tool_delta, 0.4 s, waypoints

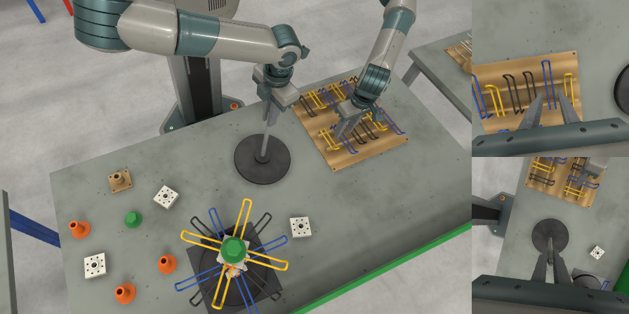R 103 705 504, 0 100 0, 55 0 -83, 14. L 389 892 588, 0 100 0, -92 0 -40, 38. Base. Camera 944, 1 88 47, 100 -1 0

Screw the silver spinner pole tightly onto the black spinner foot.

R500500501500500497486 L500500500 B500500500
